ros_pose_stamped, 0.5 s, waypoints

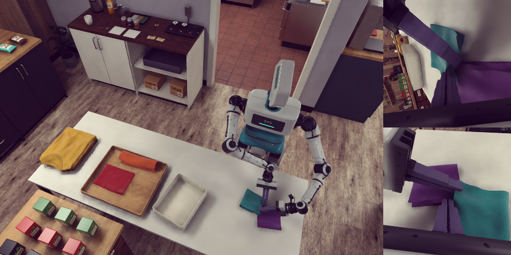R 490 141 22, 67 18 -72, 11 -98 -14, 3. L 540 127 32, 16 -83 -53, -10 52 -85, 2. Base. Camera 1354 -13 1721, -59 -25 -77, -39 92 -1
right_pose: {position: {x: 0.4905, y: 0.1407, z: 0.0217}, orientation: {x: -0.928, y: -0.024, z: -0.363, w: 0.085}}
right_gripper: {position: 0.0027}
left_pose: {position: {x: 0.5402, y: 0.1273, z: 0.0319}, orientation: {x: -0.085, y: 0.871, z: -0.482, w: 0.047}}
left_gripper: {position: 0.0018}
base: {forward: 0.0000, left: 0.0000, turn_left: 0.000}

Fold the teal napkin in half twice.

right_pose: {position: {x: 0.4891, y: 0.1406, z: 0.0201}, orientation: {x: -0.929, y: -0.023, z: -0.359, w: 0.086}}
right_gripper: {position: 0.0063}
left_pose: {position: {x: 0.5376, y: 0.1365, z: 0.0323}, orientation: {x: -0.086, y: 0.870, z: -0.483, w: 0.046}}
left_gripper: {position: 0.0000}
base: {forward: 0.0001, left: 0.0000, turn_left: 0.000}
